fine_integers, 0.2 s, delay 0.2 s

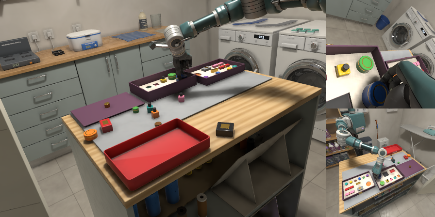R 670 -275 53, -7 2 -100, 26 -96 -4, 31, tips 15 14 125, 15 75 126, 6 45 63, -10 43 56, -22 42 51. Base. Camera 159 695 449, 49 -75 -45, -86 -50 -10
67031,-27536,5329,-30810,-4161,1009,3089,1508,1434,12469,1471,7540,12577,621,4506,6281,-990,4329,5552,-2182,4181,5056,0,0,0

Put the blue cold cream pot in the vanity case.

67030,-27406,4676,-30951,-4064,993,1570,1595,2680,12342,1599,6336,12402,623,4509,6272,-1003,4356,5540,-2143,4181,5049,3,5,-4
